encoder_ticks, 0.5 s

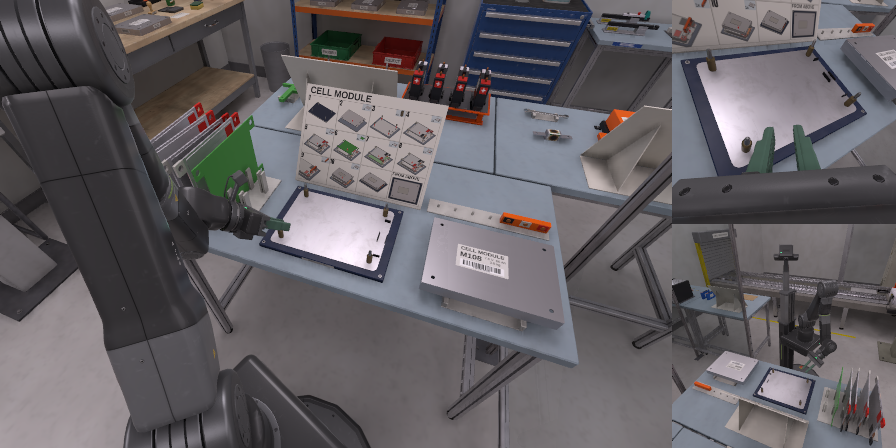R joints 32 41 119 -83 51 -52, 318 -371 95, -29 -73 -62, -94 9 34, 21. Torso joints 485. Base. Head -50 48. Camera -118 -62 667, 43 -51 -74, -77 -64 0
2406,2513,3397,1103,2633,1461,21,485,0,0,2048,1480,2590

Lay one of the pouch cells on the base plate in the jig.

2233,2628,3373,878,2828,1718,17,485,0,0,2048,1481,2590
